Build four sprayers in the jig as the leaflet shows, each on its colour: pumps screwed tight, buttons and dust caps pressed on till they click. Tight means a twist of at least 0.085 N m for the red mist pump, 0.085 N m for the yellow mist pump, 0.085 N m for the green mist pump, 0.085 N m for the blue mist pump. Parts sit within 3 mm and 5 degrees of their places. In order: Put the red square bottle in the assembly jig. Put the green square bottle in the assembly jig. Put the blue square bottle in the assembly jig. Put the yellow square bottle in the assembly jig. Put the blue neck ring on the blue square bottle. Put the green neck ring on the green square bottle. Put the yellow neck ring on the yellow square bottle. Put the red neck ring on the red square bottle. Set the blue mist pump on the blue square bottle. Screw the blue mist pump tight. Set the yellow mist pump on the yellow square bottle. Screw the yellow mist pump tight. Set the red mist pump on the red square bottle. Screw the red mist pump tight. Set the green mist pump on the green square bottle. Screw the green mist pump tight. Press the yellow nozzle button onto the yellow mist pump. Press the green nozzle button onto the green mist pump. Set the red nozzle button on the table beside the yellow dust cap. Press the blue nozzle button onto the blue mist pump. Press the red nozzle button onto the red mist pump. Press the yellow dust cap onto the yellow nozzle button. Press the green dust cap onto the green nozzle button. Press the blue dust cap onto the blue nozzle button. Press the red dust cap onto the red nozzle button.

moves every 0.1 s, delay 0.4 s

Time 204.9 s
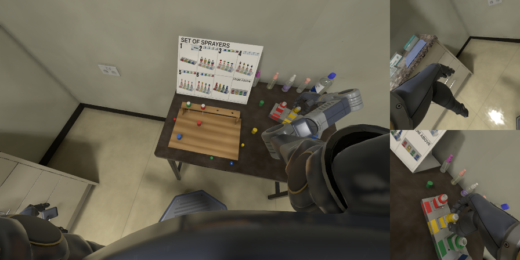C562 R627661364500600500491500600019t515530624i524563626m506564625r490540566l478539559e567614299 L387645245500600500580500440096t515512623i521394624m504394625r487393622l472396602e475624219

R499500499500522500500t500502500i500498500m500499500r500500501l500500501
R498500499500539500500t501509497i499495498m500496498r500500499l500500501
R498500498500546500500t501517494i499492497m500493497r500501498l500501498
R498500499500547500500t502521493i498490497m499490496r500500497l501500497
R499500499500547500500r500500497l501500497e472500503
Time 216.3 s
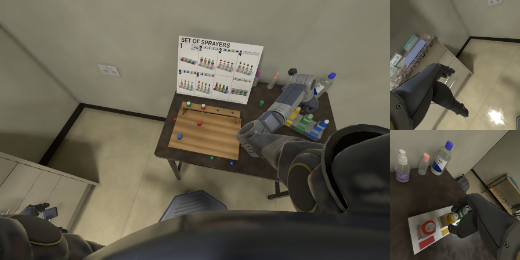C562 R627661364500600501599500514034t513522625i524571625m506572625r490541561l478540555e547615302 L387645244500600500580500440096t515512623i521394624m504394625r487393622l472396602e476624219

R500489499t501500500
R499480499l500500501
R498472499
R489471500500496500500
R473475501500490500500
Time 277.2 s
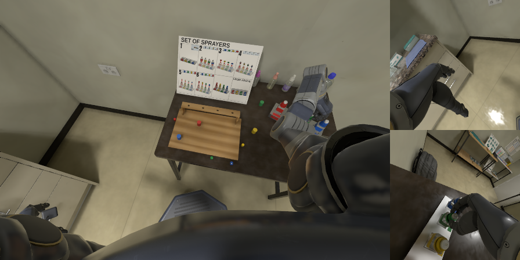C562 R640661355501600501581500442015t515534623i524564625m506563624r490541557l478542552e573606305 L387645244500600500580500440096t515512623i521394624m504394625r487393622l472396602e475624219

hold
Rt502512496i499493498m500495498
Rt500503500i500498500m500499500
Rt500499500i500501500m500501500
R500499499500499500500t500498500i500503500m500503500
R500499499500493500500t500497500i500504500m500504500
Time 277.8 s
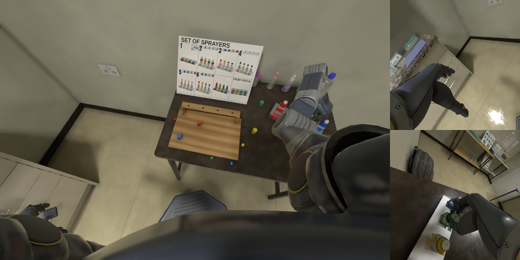C562 R640660355501600501581500441015t515534624i524564625m506563624r490543556l478542551e574605306 L387645244500600500580500440096t515512623i521394624m504394625r487393622l472396602e475624219

R499499499500477500500t500494500i500505500m500505500r500499501l500500501
R499499498500462500500t500493500m500505500r500498504l500499504
R499499497500455500500m500502500r500499503l501497504e490532461
R500499498501452500500r500499506l501499504
R500500499501450500500m501500501
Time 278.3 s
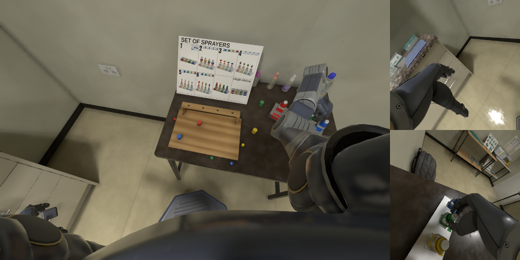C562 R640660355500600501590500456023t515529624i524568626m506568625r490543556l478542551e571610302 L387645244500600500580500440096t515512623i521394624m504394625r487393622l472396602e475624219

R500499498500450500500r500500503l500500502
R500499498500451500500r500500502l500500502
R501499499501452500500t501499501r500500502e516501484
R501499499501452500500r500500502l500500502
R501500499500452501500r500500502
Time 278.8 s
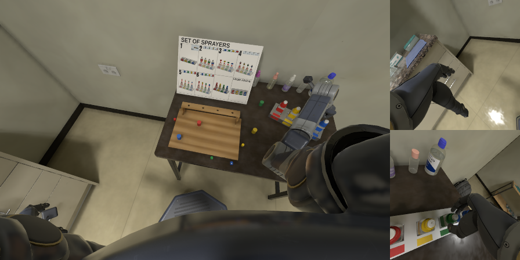C562 R640660355499600500590501544031t514524624i524570625m506570625r490541563l478540556e568623284 L387645245500600500580500440096t515512623i521394624m504394625r487393622l472396602e475624219

R500499499500452501500
R500499499501452501500t500504500i500497500m500497500r500499501l501499501
R500498499501467501500t500507500i500489500m500489500
Ri500489500m500494500
Rt500506500i500494500m500494500
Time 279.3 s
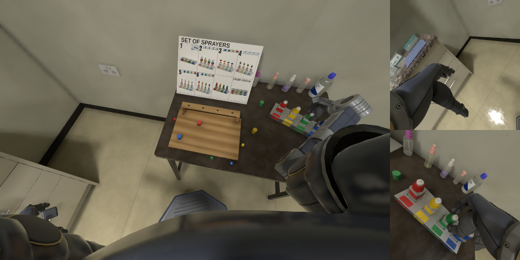C562 R641661356499600499519501598032t515523625i524570625m507570626r490541565l478540558e580619281 L387645245500600500580500440096t515512623i521394624m504394625r487393622l472396602e475624219

R499499498t500502499i499498499m499498499
R499500499500501500500t501510497i499496498m499494498r500500499l500501499
R500500499500502500500t501518494i498491497m499491496r500500497l501500497
R500499499500514500500t501516495i499493498m500492497
R499499499500528500500i499493498r500500497l501500497
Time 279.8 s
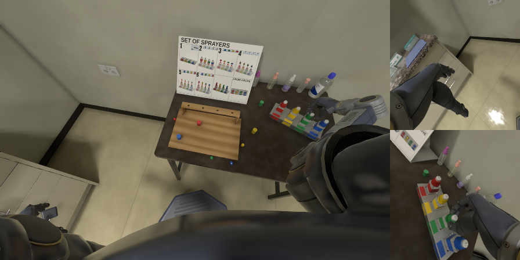C562 R641660355499600499490500600018t515529625i524562626m507563626r490540566l479539559e587614283 L387645245500600500580500440096t515512623i521394624m504394625r487393622l472396602e475624219

R498499499500535500500r500500497l501500497
R498499499500537500500t502516495i498492497m500491496
R499499499500537500500t502518494i498491497m499490496r500500497l500500498
R499499499500536499500t502520493i498490496m499489495r500500497l500500498
R500499499500524499500i499490497l500501498
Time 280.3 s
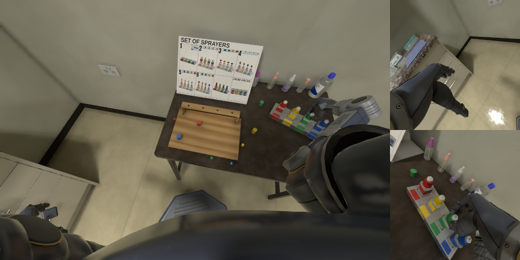C562 R641661355499600500526501597015t515531624i524561625m506562625r490540562l479539555e579620280 L387645245500600500580500440096t515512623i521394624m504394625r487393622l472396602e475624219

R500499499500510500500r500501498
R499499498500502500500t502515495i499493498m500492497r500501498l500501499
R499499499t501514496m500493497l500501499
Rr499501499
Rl500501499
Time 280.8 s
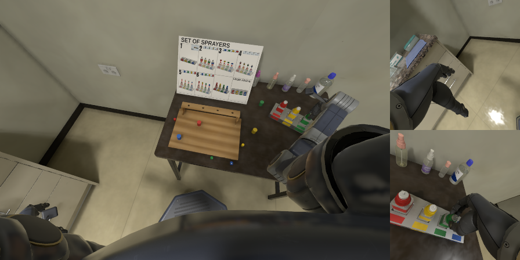C562 R641661355499600501570500572015t515531624i524560625m506561625r490540558l479540552e572623280 L387645245500600500580500440096t515512623i521394624m504394625r487393622l472396602e475624219

hold
R499499499500506500500r500502499
R499499499500513500500
R499499499500516500500
R499499498500517500500
R499499499500517500500
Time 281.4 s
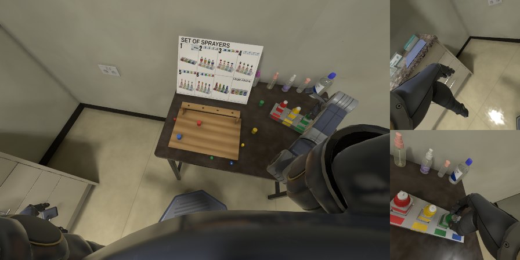C562 R641661355499600501570500571015t515530624i524560625m506561625r490541557l478541551e571623280 L387645245500600500580500440096t515512623i521394624m504394625r487393622l472396602e475624219

R499499499500517500500
R499499499500517500500
R499499499500517500500t504514496
R499499499500517500500
R500499499500516500500t506515496i498494498m500491497
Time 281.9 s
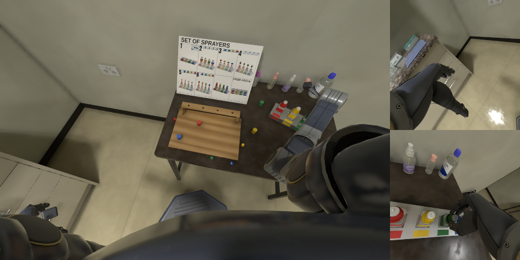C562 R641661355499600501589500546015t514530624i524560625m506562625r490543556l478541551e569623283 L387645245500600500580500440096t515512623i521394624m504394625r487393622l472396602e475624219

R499498499500516500500t507518495i498493498m499489496
R499498498499517500500t508520493i498492497m499488495
R500499499500496500500t509520493m499487494
Rt510520493
hold
